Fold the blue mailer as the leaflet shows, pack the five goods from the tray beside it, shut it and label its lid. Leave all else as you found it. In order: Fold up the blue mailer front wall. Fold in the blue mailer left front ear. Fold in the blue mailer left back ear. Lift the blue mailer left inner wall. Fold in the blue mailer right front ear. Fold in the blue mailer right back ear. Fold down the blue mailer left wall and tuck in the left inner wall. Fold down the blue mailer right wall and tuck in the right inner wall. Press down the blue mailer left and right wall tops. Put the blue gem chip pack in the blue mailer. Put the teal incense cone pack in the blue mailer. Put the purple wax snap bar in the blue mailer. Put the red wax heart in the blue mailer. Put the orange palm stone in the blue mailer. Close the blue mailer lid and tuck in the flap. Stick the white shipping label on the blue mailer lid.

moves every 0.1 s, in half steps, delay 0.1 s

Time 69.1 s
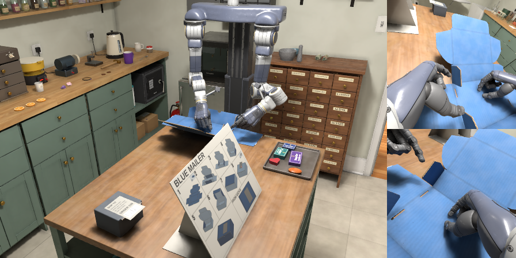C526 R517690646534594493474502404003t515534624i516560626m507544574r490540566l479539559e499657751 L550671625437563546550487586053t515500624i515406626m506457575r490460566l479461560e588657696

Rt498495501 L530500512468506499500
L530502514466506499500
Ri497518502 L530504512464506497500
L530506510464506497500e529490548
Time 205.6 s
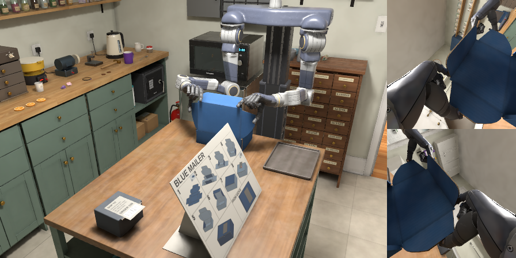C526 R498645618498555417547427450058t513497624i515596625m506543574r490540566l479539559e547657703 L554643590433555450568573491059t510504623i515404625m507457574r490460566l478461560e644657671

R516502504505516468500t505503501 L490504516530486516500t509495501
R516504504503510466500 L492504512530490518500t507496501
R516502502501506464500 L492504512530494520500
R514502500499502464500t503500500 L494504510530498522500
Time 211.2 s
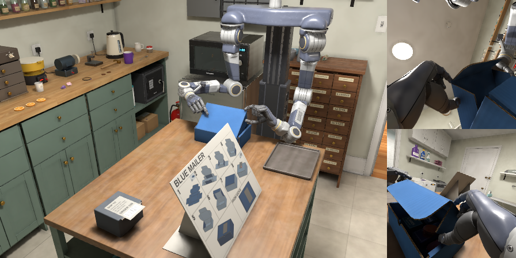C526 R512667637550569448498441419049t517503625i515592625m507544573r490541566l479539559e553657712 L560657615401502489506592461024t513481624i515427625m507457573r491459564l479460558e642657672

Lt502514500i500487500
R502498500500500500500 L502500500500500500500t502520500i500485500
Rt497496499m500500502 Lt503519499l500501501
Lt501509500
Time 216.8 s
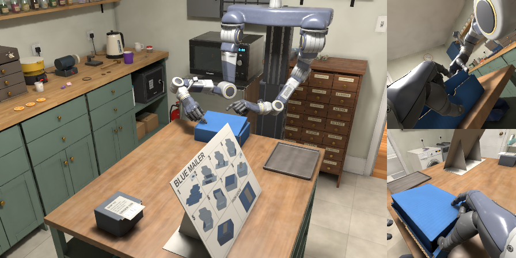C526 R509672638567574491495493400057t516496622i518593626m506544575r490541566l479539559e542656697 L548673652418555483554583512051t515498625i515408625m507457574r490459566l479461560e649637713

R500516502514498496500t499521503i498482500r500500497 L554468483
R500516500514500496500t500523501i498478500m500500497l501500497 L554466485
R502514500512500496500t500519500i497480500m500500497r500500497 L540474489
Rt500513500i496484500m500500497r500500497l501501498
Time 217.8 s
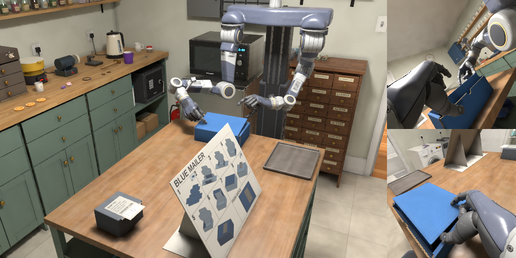C526 R509672638569572495495498400047t514506625i520593626m506544566r490541559l479540554e540655695 L561665648419555483554583512051t515498625i515408625m507457574r490459566l479461560e655632716

Rt501498500i495497500m500500503r500500503l500500502
R504514502m500500503l500499503
Rm500500503r500499502 L502500498
Rt500497500i495498500r500499502
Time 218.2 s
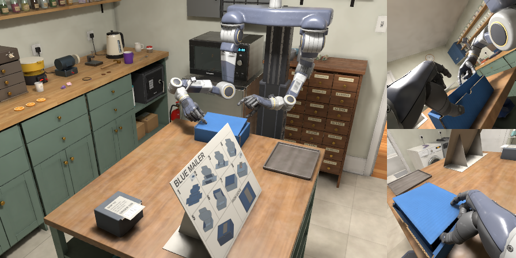C526 R509672638569572495495498400048t515506625i520593625m506544569r490541562l478540556e540655694 L561665648419555483554583512051t515498625i515408625m507457574r490459566l479461560e655633716

Rm500500502l501500501 Le510502496
Rr500500502l501500501 Le530506485
Le546512473
Rm500500501l500500501 Le553512467
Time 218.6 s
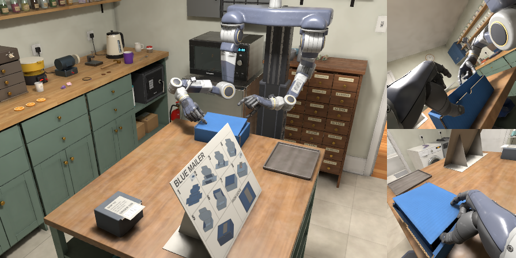C526 R509672638569572495495498400048t515506625i520593626m506544571r490540563l479539557e540655694 L561665648419555483554583512051t515498625i515408625m507457574r490459566l479461560e658633715

Le551512465
Le547510465
Le543508463
Le539508463
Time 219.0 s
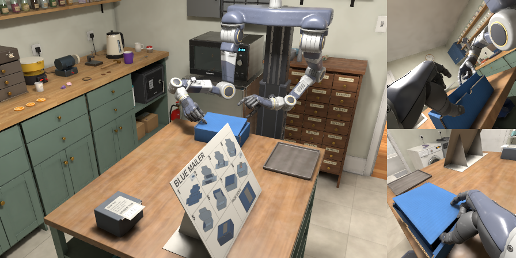C526 R509672638569572495495498400048t514506625i520593626m506544572r490541564l479539558e540655694 L561665648418555483554583512051t515498625i515408625m507457574r490459566l479461560e669636707

Le535508463
Le533506463
R504512502m500500501 L496498500502496494500e529504466
R502506504502496500500 L488494498506490482500
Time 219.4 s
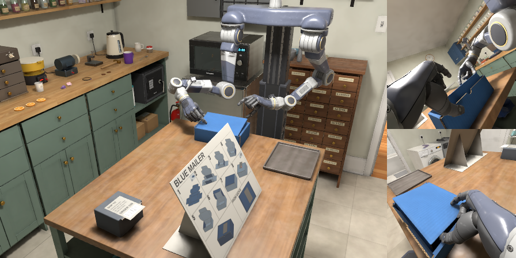C526 R509672638569572495495498400048t514505625i520593626m506544572r490541564l479539558e540655694 L561665648418555483554583512051t515498625i515408625m507457574r490459566l479461560e677638698

R500502504500492502500 L482488496510486474500
R498502500502488502500 L480484496510484472500
R494502498504484500500 L480484496510482472500e520532382
R492504498504480500500 L478488490510480470500e488540380
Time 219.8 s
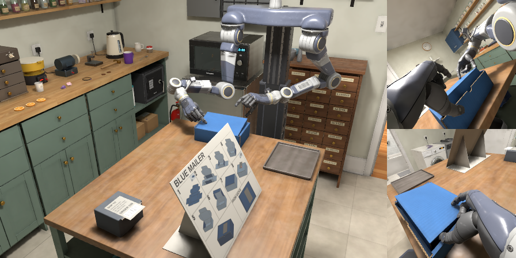C526 R509671638569572499502496400049t516505625i517593625m506544573r490541564l479539558e537654692 L557663647433571480567570524051t515498625i515408625m507457574r490459566l479461560e683642680

R492504498502480500500t500499500e468490489 L476494490513480468500
R494504498502480500500t500498500i498499500m500500501r500500502l500500502e464494505 L474502488513482468500
R494504500504482502500i497499500e464494511 L472508488513482468500
R498504500504490502500 L472508486513482466500
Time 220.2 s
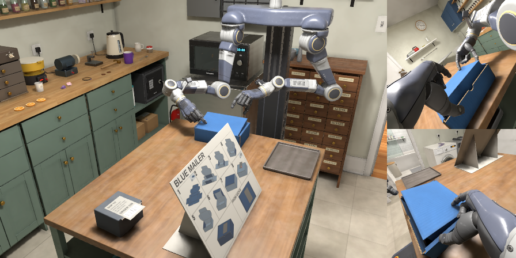C526 R507671637569572508515496401050t515503625i517592625m506544573r490540565l479539558e532653691 L553662644451584479575554538051t515498625i515408625m507457574r490459566l479461560e675650668

L476506484510484470500
R502506502502500500500i496498500 L486502490506490482500
L498500496
R502504502i496497500
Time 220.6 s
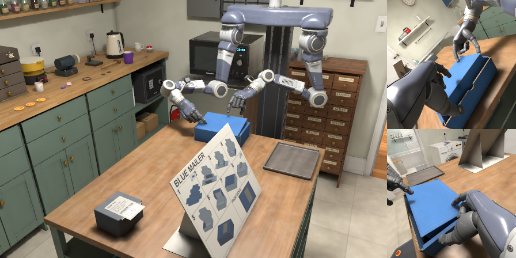C526 R506672637568572512520497402052t515501625i516593625m506544574r490541566l478539560e529652691 L548664641471594482579534550051t515498625i515408625m507457574r490459566l479461560e657656664

hold
hold
Ri497497500
L500500502
Ri497496500
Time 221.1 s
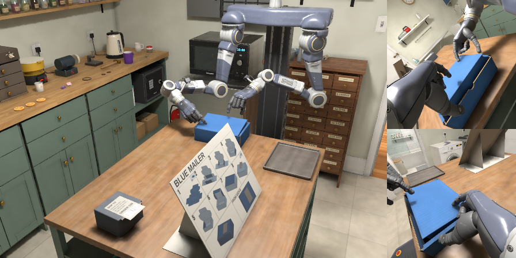C526 R507672637568572512520496402052t515501625i515593625m506544574r490541566l478539560e529652691 L549664641471594482579534550051t515498625i515408625m507457574r490459566l479461560e657656664

hold
L500500502
hold
Ri497496500
L502510502
L504528504500502500500
L504536504
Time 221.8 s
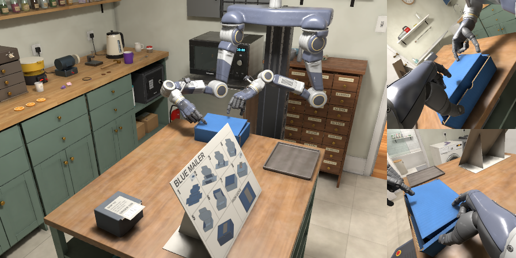C526 R507672637568572512520496402052t515501625i515593625m506544574r490541566l478539560e529652691 L549666642471594482579535550051t515498625i515408625m507457574r490459566l479461560e657656664

Ri497495500 L504530502
L504524502
L502524502
L500522502
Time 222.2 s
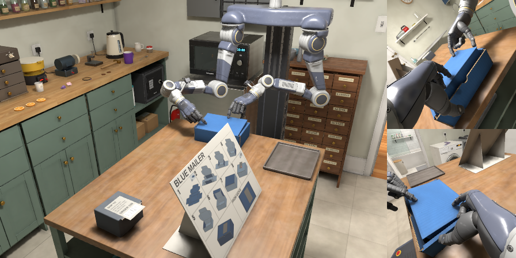C526 R507672637568572512520497402051t515501625i514592625m506544574r490541566l478539560e529652691 L549673642471594482580534549051t515498625i515408625m507457574r490459566l479461560e661655665

L500520500
Ri499497500 L500516502
Ri500498500
Ri501499500
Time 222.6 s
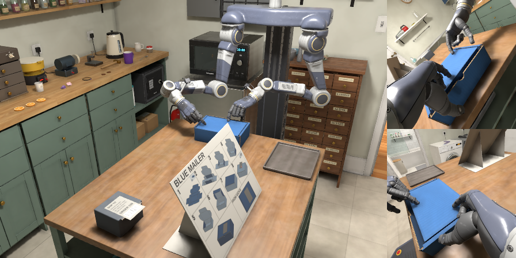C526 R506672637568572512520498402050t515501625i513589625m506544574r490541566l478539560e529652691 L549676642470594482580535549051t515498625i515408625m507457574r490459566l479461560e662655665

Ri501500500 L502502500
Ri501501500 Li500499500
Ri501503500
R498474500i501503500e482500514 L500504500
R494434500i501502500e457496531 L500508500500498500500
R496418500498496504500e449490533 L500486500
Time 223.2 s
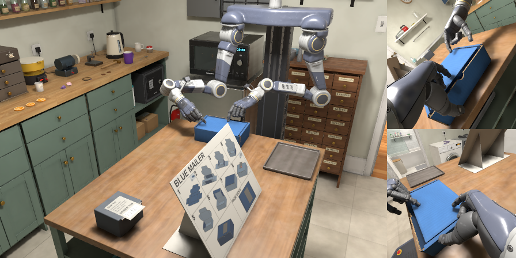C526 R506668637568572512520498402051t515501625i514591625m506544574r490541566l478539560e528652693 L549676642470594482580535550051t515498625i515408625m507457574r490459566l479461560e662655665

R502426500494490508500e454486523 L502448502
R508442494490484512500e462486511 L504428492498496502500
R510456488488480518500e468484499 L508430478496492504500i500501500
R510464486486476520500e470484492 L515442458492488506500
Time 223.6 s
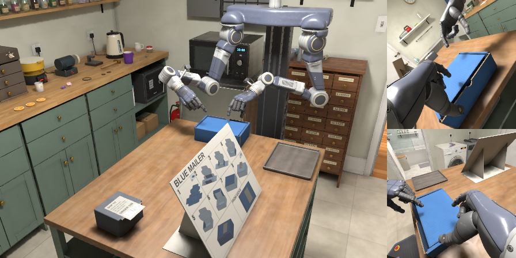C526 R506654636561578514529494404051t515501625i515592625m506544574r490541566l478539560e518649698 L549666640470593480578536551051t515498625i515407625m507457574r490459566l479461560e659655665

R510464486484474522500e472482490 L519452438490482510500
R512466486484474522500e470482493 L523460424486478512500
R512468484484474522500e464478501 L525462418484476512500
R510470486484476522500e458476505 L525468414484476512500
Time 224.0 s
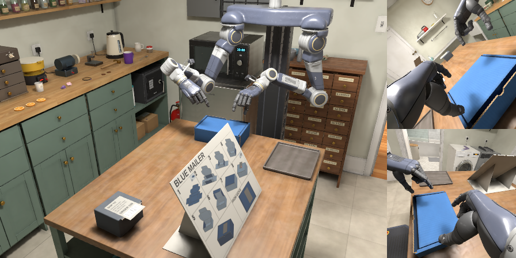C526 R507647633544589514548490413051t515501625i515592625m506544574r490541566l478539560e511646696 L553656626467589468567546558051t515498625i515408625m507457574r490459566l479461560e658655666

R510470488484476522500e458472507 L521476412484474514500
R508472488484474522500e458468507 L519486412484474514500
R508474488484474522500e456464507 L519494412484474514500
R510474488484474522500e456464509 L523502412484472514500
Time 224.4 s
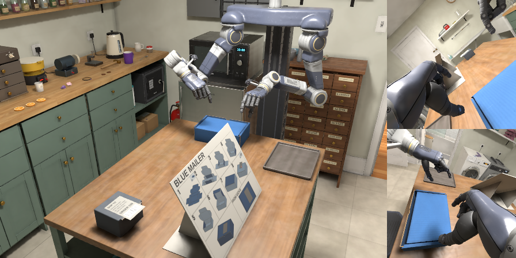C526 R508641629526596510566490425051t515501625i515592625m506544574r490541566l478539560e502639698 L557651605467581452551559563051t515498625i515408625m507457574r490459566l479461560e658655667

R510474488484474522500e456460507 L525506412482472514500
R508474488484476522500e458456507 L525508410482472514500
R508476490484476522500e464458505 L526504408484474514500
R506482494488482516500e478472500 L521502432488480512500
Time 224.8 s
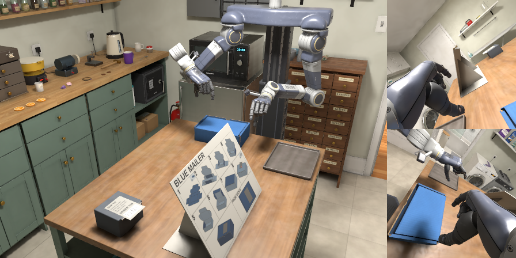C526 R508636626508600501580494441051t515501625i515592625m506544574r490541566l478539560e492631699 L562652585471571435531571564051t515498625i515408625m507457574r490459566l479461560e654656668

R504492498494492508500 L510500472
R504498500498498502500
R504498502
hold
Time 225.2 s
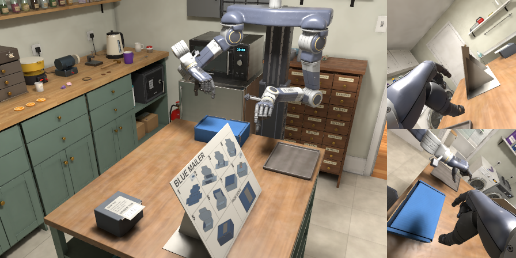C526 R509634625502600497584497446051t515501625i515592625m506544574r490541566l478539560e490627699 L564652578473567431524574563051t515498625i515408625m507457574r490459566l479461560e651657667

hold
hold
L504500500 B499502497
B497507493
B495512488
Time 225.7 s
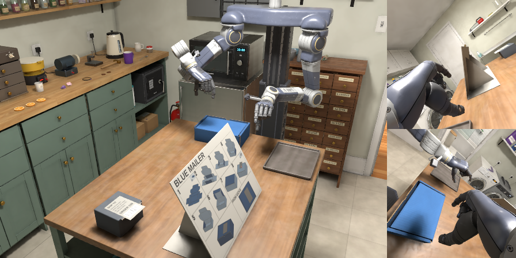C526 R509634625502600497584496446051t515501625i515592625m506544574r490541566l478539560e490627700 L564652578473567431524574563051t515498625i515408625m507457574r490459566l479461560e652657667

B493516484
B491520480
B489524475
B487529471
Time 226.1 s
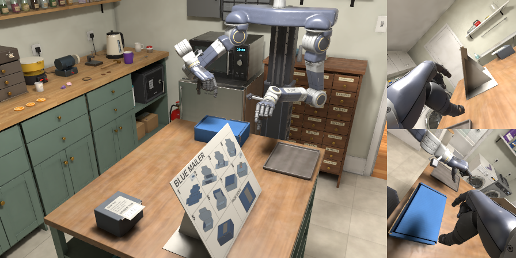C526 R513634630502600497581496441051t515501625i515592625m506544574r490541566l478539560e500627706 L566652580469567433527574561051t515498625i515408625m507457574r490459566l479461560e660656663

B486533467
B484537463
B483540459
B482544455
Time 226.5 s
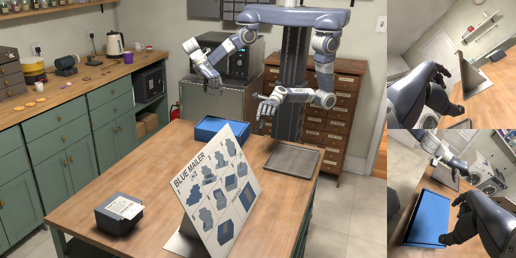C526 R522634638502600497574496433051t515501625i515592625m506544574r490541566l478539560e518627716 L569652583462567436534574558051t515498625i515408625m507457574r490459566l479461560e672657656

B480548451
B479551448
L504498500 B478554446
B477556443
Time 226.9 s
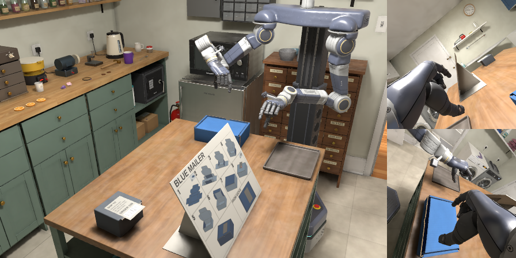C526 R534634648502600497564496424051t515501625i515592625m506544574r490541566l478539560e538627724 L573652587454567442541574553051t515498625i515408625m507457574r490459566l479461560e683657646

B476559440
B476562438
B475564436
B474565435
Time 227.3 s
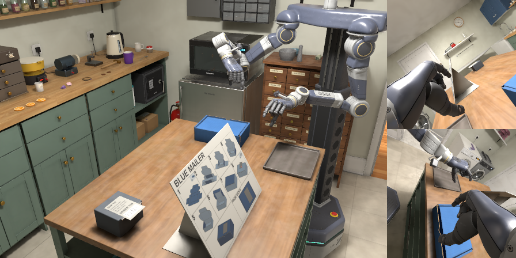C526 R555634658501600496547496412051t515501625i515592625m506544574r490541566l478539560e579627733 L581652591443567453551574543051t515498625i515408625m507457574r490459566l479461560e702657624

B473566433
B473568432
B473569431
B473569431
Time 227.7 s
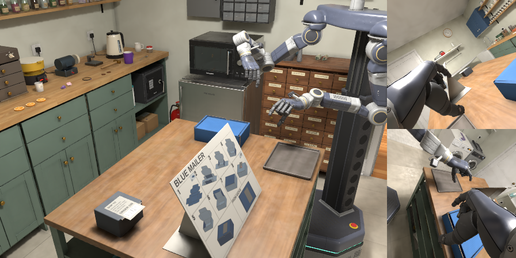C526 R575634664500600496531496405051t515501625i515592625m506544574r490541566l478539560e607627734 L589652593435567464558574534051t515498625i515408625m507457574r490459566l479461560e712657607

B473569430
B473569430
B474569431
B474568432
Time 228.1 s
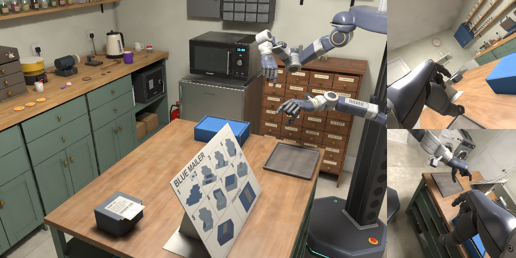C526 R602634666499600496507496400051t515501625i515592625m506544574r490541566l478539560e655627724 L599652594429567480564574519051t515498625i515408625m507457574r490459566l479461560e723657574

B474567433
B474565434
B474563436
B475562438
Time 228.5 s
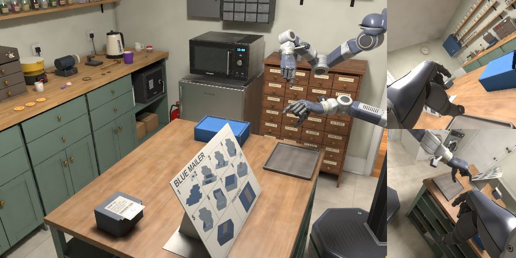C526 R625634662499600497487496401051t515501625i515592625m506544574r490541566l478539560e688627709 L607652592426567495567574505051t515498625i515408625m507457574r490459566l479461560e725657548

B476560440
B477557442
B478554445
B479551448
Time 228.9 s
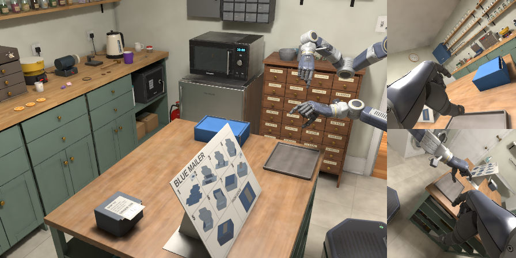C526 R643634656498600497471497404051t515501625i515592625m506544574r490541566l478539560e709627695 L614652590426567507567574495051t515498625i515408625m507457574r490459566l479461560e723657531

B480548451
B481545455
B483541458
B484537462
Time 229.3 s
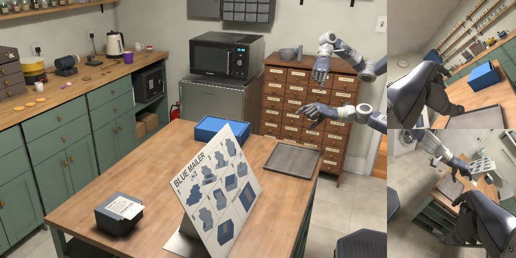C526 R660634647498600497456497410051t515501625i515592625m506544574r490541566l478539560e733627672 L620652586428567519565574484051t515498625i515408625m507457574r490459566l479461560e717657508

B486534466
B487530470
B489525474
B491521479
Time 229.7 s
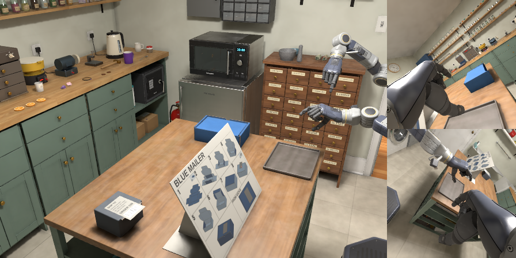C526 R668634641497600498448497415051t515501625i515592625m506544574r490541566l478539560e742627662 L623652584430567526563574478051t515498625i515408625m507457574r490459566l479461560e714657499

B493516483
B494512487
B496508492
hold
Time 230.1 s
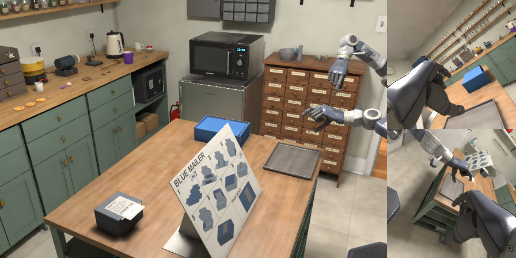C526 R672634637497600498443497418051t515501625i515592625m506544574r490541566l478539560e748627654 L624652583432567530562574474051t515498625i515408625m507457574r490459566l479461560e711657493

hold
hold
hold
hold
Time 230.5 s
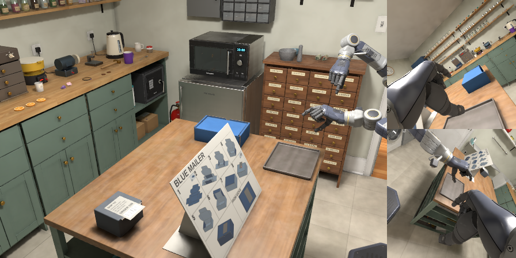C526 R673634637497600498443497418051t515501625i515592625m506544574r490541566l478539560e748627653 L624652583432567530562574474051t515498625i515408625m507457574r490459566l479461560e710657492

hold
hold
hold
hold
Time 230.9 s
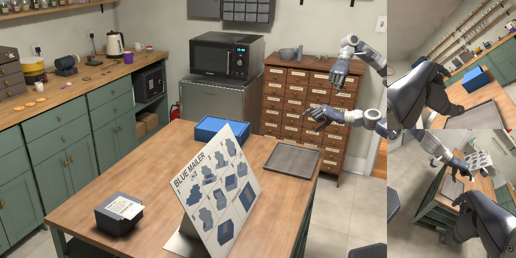C526 R673634636497600498443497418051t515501625i515592625m506544574r490541566l478539560e748627653 L625652583432567530562574474051t515498625i515408625m507457574r490459566l479461560e710657492

B500501500
B500504500
B500508500
B500514500
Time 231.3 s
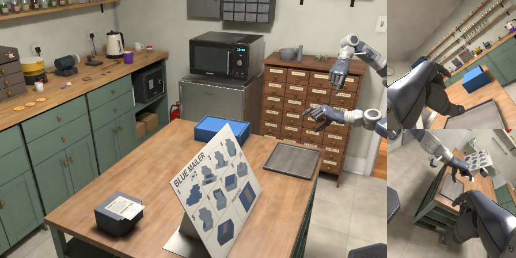C526 R673634636497600497443496418051t515501625i515592625m506544574r490541566l478539560e747627651 L624652582432567530562574474051t515498625i515408625m507457574r490459566l479461560e710657491

B499519500
B499523499
B499527499
B500532500
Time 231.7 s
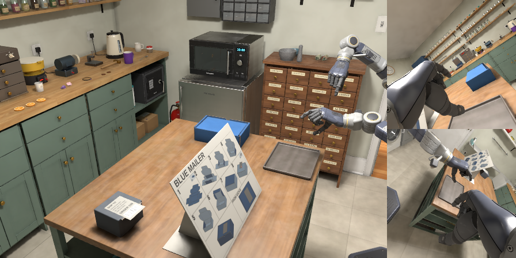C526 R669634628497600498443497418051t515501625i515592625m506544574r490541566l478539560e744627645 L620652574432567530562574474051t515498625i515408625m507457574r490459566l479461560e706657485

B499537500
B499541499
B499545499
B499548500
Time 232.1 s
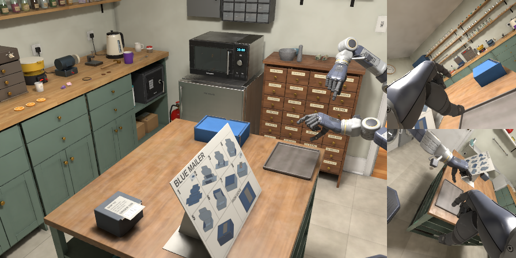C526 R661634614497600498442496418051t515501625i515592625m506544574r490541566l478539560e737627632 L612652560432567530562574474051t515498625i515408625m507457574r490459566l479461560e699657471

B499552500
B499555499
B498558499
B498561499
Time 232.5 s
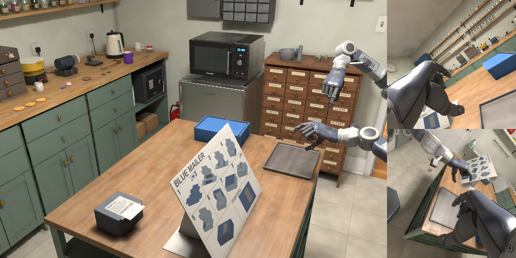C526 R650634593497600498442496418051t515501625i515592625m506544574r490541566l478539560e726627612 L601652540432567530562574474051t515498625i515408625m507457574r490459566l479461560e688657451

B498564499
B499567499
B499569499
B498570499
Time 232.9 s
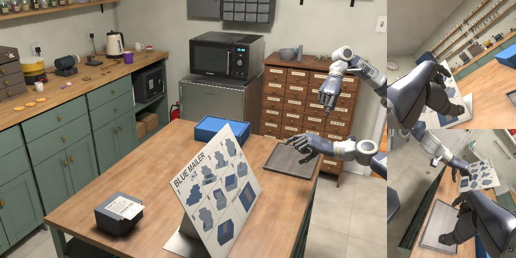C526 R634634565497600498442496419051t515501625i515592625m506544574r490541566l478539560e709627581 L585652512432567530562574473051t515498625i515408625m507457574r490459566l479461560e670657420

B498571499
B498573499
B498574499
B498574499
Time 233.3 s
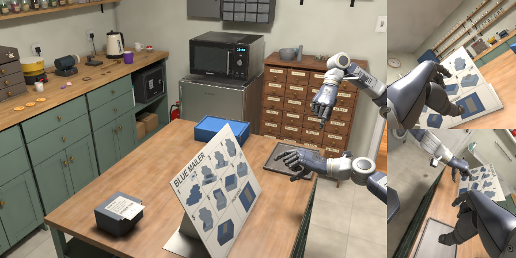C526 R621634541497600498442496419051t515501625i515592625m506544574r490541566l478539560e698627560 L572652488432567531561574473051t515498625i515408625m507457574r490459566l479461560e658657400

B499574499
B499574499
B498574499
B498573499
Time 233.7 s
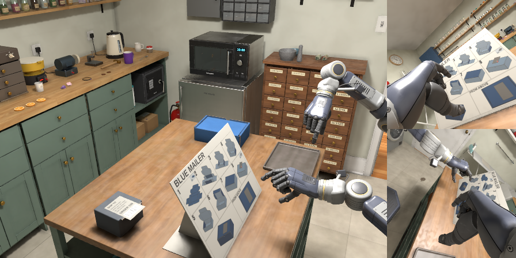C526 R605634513497600498442497419051t515501625i515592625m506544574r490541566l478539560e682627532 L556652460433567531561574473051t515498625i515408625m507457574r490459566l479461560e642657372

B498572499
B498571499
B498570499
B499567499
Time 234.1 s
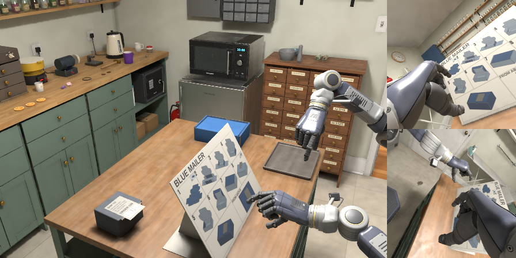C526 R590634485497600498441497419051t515501625i515592625m506544574r490541566l478539560e667627504 L540652433433567531561574473051t515498625i515408625m507457574r490459566l479461560e626657344

B499565499
B498562499
B498559499
B499556499
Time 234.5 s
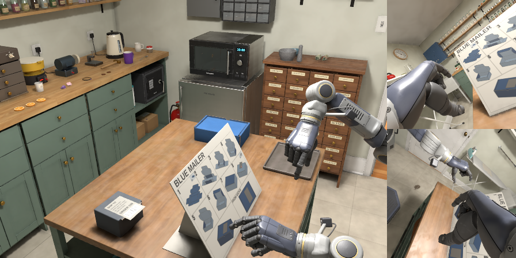C526 R574634458497600498441497419051t515501625i515592625m506544574r490541566l478539560e650627473 L525652406433567531561574473051t515498625i515408625m507457574r490459566l479461560e609657314

B499554499
B499550499
B499546500
B499542500
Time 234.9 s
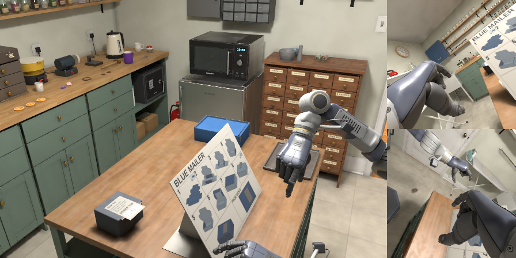C526 R565634441497600498441497419051t515501625i515592625m506544574r490541566l478539560e641627458 L515652389433567532561574473051t515498625i515408625m507457574r490459566l479461560e600657299

B499538499
B499534499
B499529500
B499525500
